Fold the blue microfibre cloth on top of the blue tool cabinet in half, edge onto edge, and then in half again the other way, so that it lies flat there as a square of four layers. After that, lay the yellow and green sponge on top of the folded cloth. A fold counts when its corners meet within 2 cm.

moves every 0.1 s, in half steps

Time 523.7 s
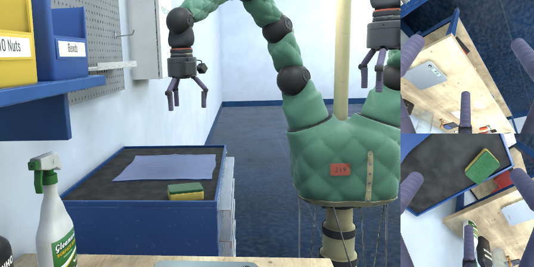C512 R490537535500600500600500491102e543444598 L605523471500600500600500491102e659452540

R502496502500500500497 L503496504500500500497
R497500505500502502500 L494502511500502502500
R490504510500506502491 L480510524500506502491
R479514518499512504500 L457522546499512504500
R466520524499518506492 L435532568499520506485
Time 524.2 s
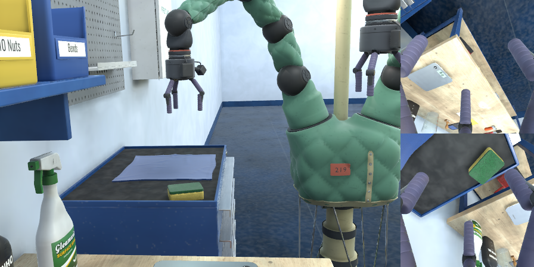C512 R487539536499600500599501487091e542444598 L600525475499600500599501487090e658452541

R456528528500524510500 L418540586500524510500
R451530533500528512494 L409544593500526512494
R451532531498528513500 L405548596500526512500
R449532533498528513493 L406548598498528513493
R449532533498528511500 L406548598498528513500
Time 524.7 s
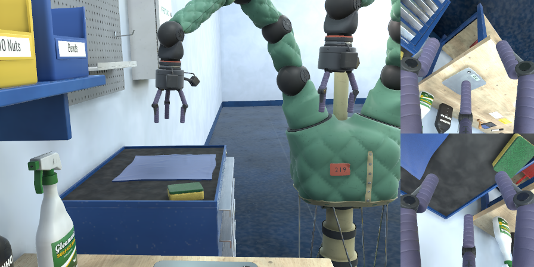C512 R476546542491600500594508467074e539446597 L580535494491600501594508468074e652449547

R449532533498526511494 L406548598498528513494
R449532533498526511500 L404548598498528511500
R451532531496526513494 L404550598496528511494
R449532533496528513500 L404548598496528513500
R449532533496528513493 L404548598496526513493
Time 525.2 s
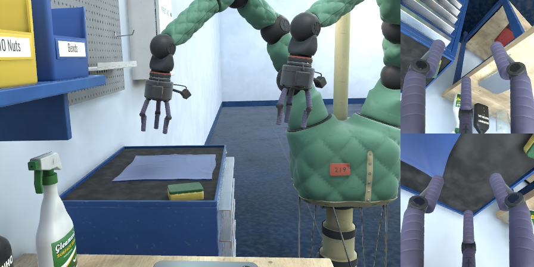C512 R465554549484599501585514449060e535449596 L560546515484599501585514449059e641450553

R449532533496528513500 L404548598496528513500
R449532533496528513494 L404550598496528513494
R449530533494526511500 L404548598494528513500
R451530533494526511494 L404548598494526513494
R451530533494526511500 L404546598494526513500
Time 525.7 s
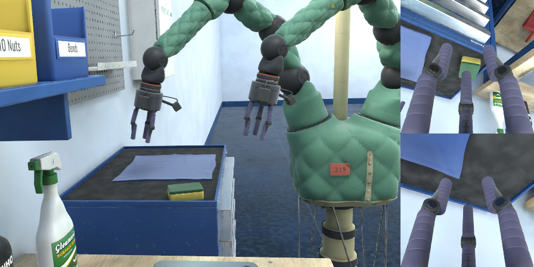C512 R454561556476597501572518433043e531453596 L539557535476597501572518433042e627455560

R449532531494526513493 L404548598494526513493
R449534531494526513500 L406550598494528511500
R449534531492526512497 L403550596492528512497
R448538527492526512500 L407554583492526512500
R449550519492524512500 L416562566492524514500
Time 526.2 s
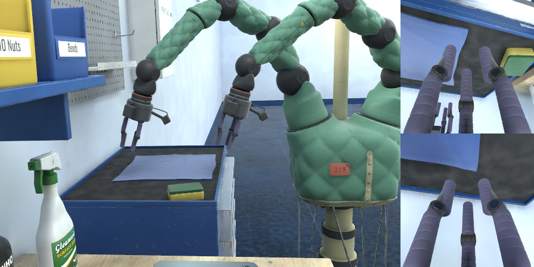C512 R442569562469595502556520420033e525459595 L518569554469595501556519419032e612463569

R449564509494522511500 L426572541494522511500
R451578498494522509500 L436582517494520511500
R454576494494518509500 L447580501494518509500
R462568492495514507500 L460568495495514509500
R477544494497508507500 L475544496497510507500
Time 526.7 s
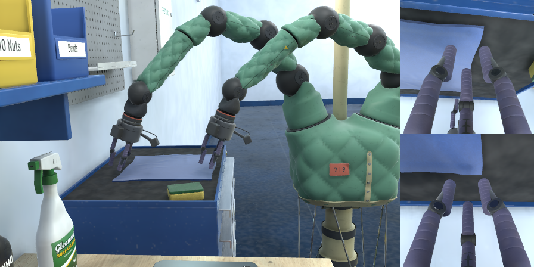C512 R432585561464593502543519412033e516471591 L506585557464593502543519412032e600478571

L489520498
R500502500498502502500
L502498500
hold
hold
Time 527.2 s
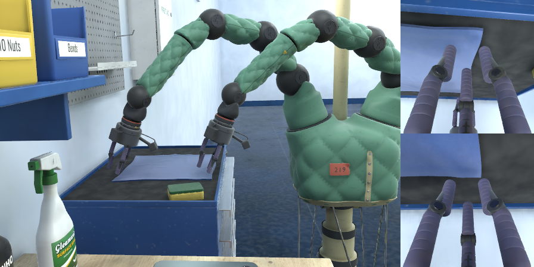C512 R431587561463593502542519411033e515474591 L505587557463593502542519411033e599481570

hold
hold
R505494503 L505494503
R505492503 L505492505
hold
hold
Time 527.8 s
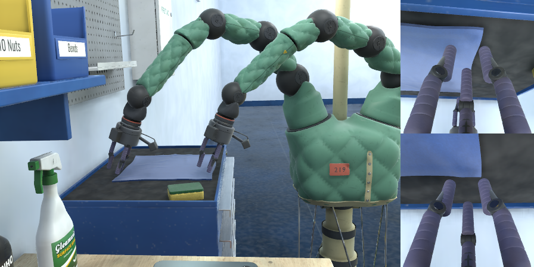C512 R431586561463593502542519411033e515474591 L505587557462593502542519411032e599480570

hold
R498506502 L494506501
R494514503 L486514500
R491522506 L478524502
R491524506 L474526503
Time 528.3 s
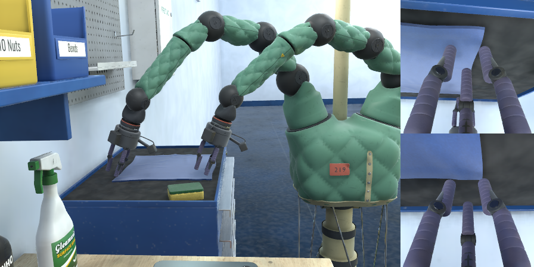C512 R430589561463593502542519411033e513476590 L502589557463593502542519411032e597483571

R493524505 L482524503498500500500
R496520503 L490518504
R500516502 L496514503
R504514501 L500512502
R505512503 L502512502
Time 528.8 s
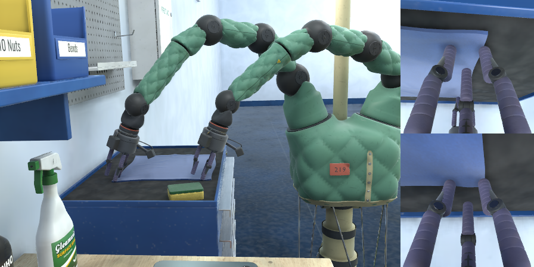C512 R428593561462593502542519411033e512479590 L500593557462593502542519411032e595488571

hold
hold
L502510502
R504510501
R505508503500500498494 L502508502500500498494
R505508505 L505506503
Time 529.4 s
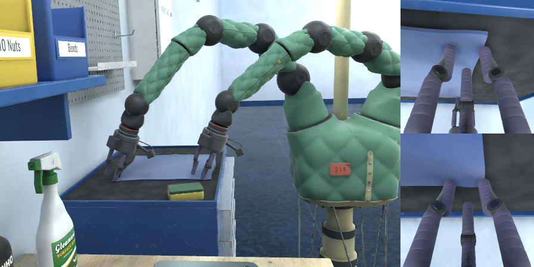C512 R428593561462593502542519411033e511479590 L500593557463593502542519411032e595489571

R507506507500500500490 L505506507500500500490
R510506510500500500490 L508506509500500500490
R510506510500500500490 L508506511500500500490
R510504510 L510506510498500500490
R510504510500500500490 L510504512498500500490
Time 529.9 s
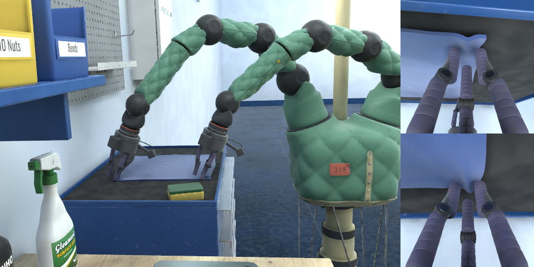C512 R429593563462593502542519411019e512479590 L500593558462593502542519411021e595488571

R510506512500500500490 L510506512500500500490
R510504510500498500493 L510504512500500500491
R510504510 L510504510500500500494
R508502509500500500500 L508504511
hold
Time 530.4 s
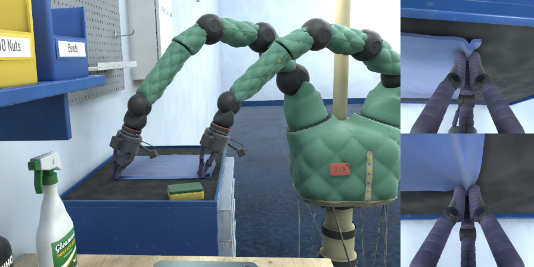C512 R430594564462593502542519411006e512478591 L501594560462592501542519411005e595487572

R505504507
R505504505
L505506505500502498490
hold
hold
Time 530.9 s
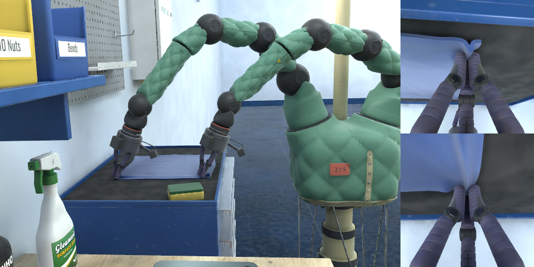C512 R430594565462592502542519411006e512478591 L501594560462593501541518411004e595487573

hold
R503490493 L505490495
R503476483 L503476483
R500460464 L500462464
R497450446 L497452446
R494452430 L496452430
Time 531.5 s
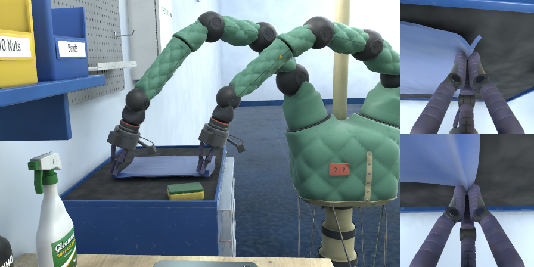C512 R430588558462593502542519411006e513476590 L501588554463593502541518411004e596485570

R492460420 L492460420
R489466415 L491466414
R489468415 L491470416
R493472428 L493472426
R497476446 L497478446
